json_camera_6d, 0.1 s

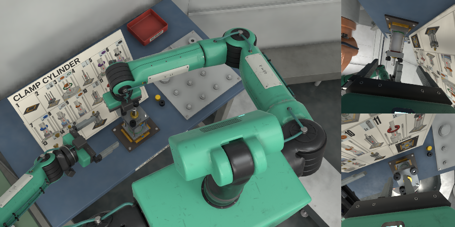R -152 -13 1409, -4 42 91, 87 -43 24, 30. L -218 61 1396, 72 -50 49, -67 -68 29, 110. Base. Camera 1436, 4 -42 -91
{"right": {"position": [-0.152, -0.013, 1.409], "rotation": [-0.489, -0.800, 0.348, 0.871, -0.428, 0.241], "gripper": 0.030}, "left": {"position": [-0.218, 0.061, 1.396], "rotation": [-0.189, 0.537, 0.822, -0.673, -0.681, 0.290], "gripper": 0.110}, "base": [0.000, 0.000, 0.000]}

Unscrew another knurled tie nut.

{"right": {"position": [-0.154, -0.013, 1.410], "rotation": [-0.489, -0.800, 0.348, 0.871, -0.428, 0.241], "gripper": 0.030}, "left": {"position": [-0.217, 0.061, 1.396], "rotation": [-0.190, 0.537, 0.822, -0.673, -0.681, 0.290], "gripper": 0.110}, "base": [0.000, 0.000, 0.000]}
